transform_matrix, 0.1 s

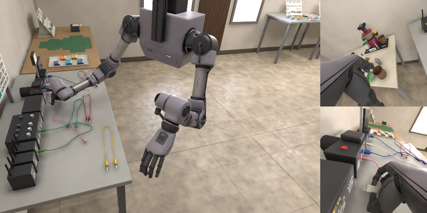R 398 -618 31, 32 -23 -92, -74 -67 -9, 6, tips 15 31 108, 22 59 110, 5 46 62, -12 44 55, -28 40 51. L 522 321 262, 0 0 -100, -100 0 0, 96, tips 15 12 123, 26 -106 124, 5 -106 125, -16 -106 122, -40 -102 103. Base. Camera 976 642 897, -68 -46 -57, -60 80 6
right matrix: 0.592 -0.741 0.316 0.398 -0.710 -0.665 -0.232 -0.618 0.382 -0.087 -0.920 0.031; gripper: 0.006; thumb: 0.015 0.031 0.108; index: 0.022 0.059 0.110; middle: 0.005 0.046 0.062; ring: -0.012 0.044 0.055; little: -0.028 0.040 0.051
left matrix: 0.000 -1.000 0.000 0.522 -1.000 0.000 0.000 0.321 0.000 0.000 -1.000 0.262; gripper: 0.096; thumb: 0.015 0.012 0.123; index: 0.026 -0.106 0.124; middle: 0.005 -0.106 0.125; ring: -0.016 -0.106 0.122; little: -0.040 -0.102 0.103
base: 0.000 0.000 0.000

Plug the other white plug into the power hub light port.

right matrix: 0.604 -0.737 0.303 0.404 -0.700 -0.673 -0.239 -0.621 0.380 -0.068 -0.922 0.031; gripper: 0.000; thumb: 0.017 0.039 0.105; index: 0.021 0.051 0.105; little: -0.028 0.040 0.050
left index: 0.026 -0.105 0.124
